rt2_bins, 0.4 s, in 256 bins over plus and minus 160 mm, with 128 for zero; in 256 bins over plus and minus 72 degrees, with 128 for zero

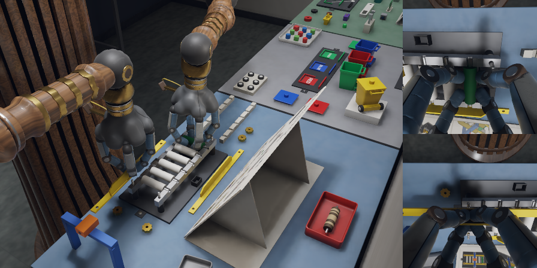R 356 -141 121, 0 0 -100, 70 72 0, 5, tips 0 -12 178, 12 0 178, 0 13 178, -12 0 178. L 393 80 66, -1 -10 -99, -71 70 -6, 30, tips 0 25 177, 25 0 177, 0 -24 177, -23 3 176. Base. Camera 917 -655 827, -43 64 -63, 84 54 -3

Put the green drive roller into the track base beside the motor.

0 128 128 128 128 128 128 255 128 128 128 128 128 128 128 128 128 128 128 128 128 128 128 128 128 129 212 128 137 132 140 124 133 131 119 133 119 132 132 128 128 128
